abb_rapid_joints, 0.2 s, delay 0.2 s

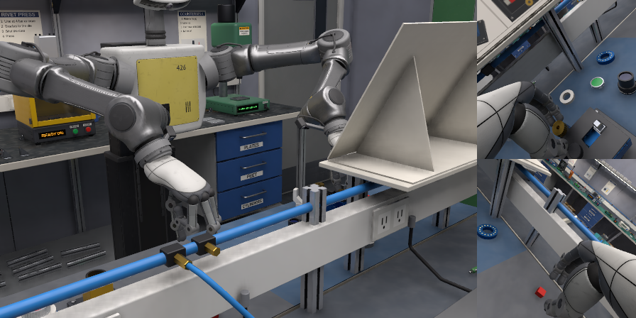R joints 84 66 -91 84 89 -39 21, 793 -353 141, 0 0 -100, 95 32 0, 32, tips 15 26 134, 26 75 136, 7 75 136, -11 43 71. L joints 89 56 -103 107 50 -45 79, 712 149 87, -1 0 -100, -97 23 1, 29, tips 15 -28 134, 25 -73 135, 7 -74 135, -11 -43 71. Torso joints 706. Camera 1452 -762 501, -76 59 -27, 62 79 -2
T_ROB_R: MoveAbsJ [84.4,66.0,-91.0,83.5,88.7,-39.0,20.6], vmax, fine, tool0;
T_ROB_R: g_MoveTo 32.3;
T_ROB_R: Set_thumb [14.6,26.4,134.3];
T_ROB_R: Set_index [25.9,74.7,135.5];
T_ROB_R: Set_middle [7.0,75.0,135.5];
T_ROB_R: Set_ring [-10.5,43.3,71.0];
T_ROB_L: MoveAbsJ [89.0,55.8,-103.3,106.9,50.0,-45.1,79.4], vmax, fine, tool0;
T_ROB_L: g_MoveTo 29.0;
T_ROB_L: Set_thumb [14.9,-28.2,134.3];
T_ROB_L: Set_index [25.3,-73.1,135.2];
T_ROB_L: Set_middle [7.2,-73.6,135.1];
T_ROB_L: Set_ring [-10.7,-43.5,71.0];
Set_torso [705.8];

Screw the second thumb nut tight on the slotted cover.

T_ROB_R: MoveAbsJ [84.4,66.1,-91.0,83.6,88.6,-39.0,20.7], vmax, fine, tool0;
T_ROB_R: g_MoveTo 32.8;
T_ROB_R: Set_thumb [14.8,26.4,134.3];
T_ROB_R: Set_middle [7.0,74.9,135.5];
T_ROB_R: Set_ring [-10.5,43.3,71.1];
T_ROB_L: MoveAbsJ [90.0,43.7,-98.9,102.3,59.1,-83.2,124.3], vmax, fine, tool0;
T_ROB_L: g_MoveTo 28.8;
T_ROB_L: Set_thumb [15.2,-28.1,134.4];
T_ROB_L: Set_index [25.3,-73.6,135.2];
T_ROB_L: Set_middle [7.1,-73.6,135.0];
T_ROB_L: Set_ring [-10.6,-43.6,70.6];
